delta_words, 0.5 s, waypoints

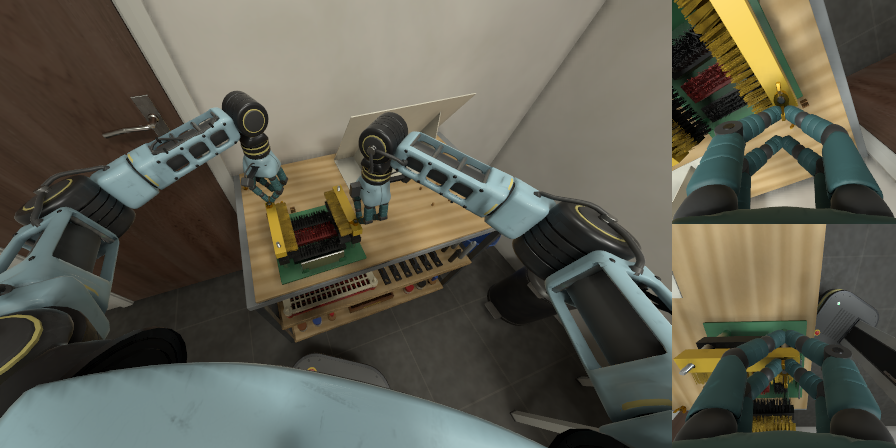R 80 452 347, -1 100 0, 31 0 -95, 0, tips 19 -4 130, 19 7 130, -19 7 131, -19 -8 132. L -178 453 427, -1 100 -1, -99 -1 17, 0, tips 19 6 131, 19 -8 131, -19 -7 129, -19 4 129. Base. Head 11 54. Camera 610, 0 82 58, 100 0 0

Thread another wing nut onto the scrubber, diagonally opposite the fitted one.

R left 12 up 1 near 36 cw 77t500509495i500486493m500484492r500517491 L right 29 down 1 near 29 cw 79t500489495i500516492m500513494r500489494 B500500500 E499500
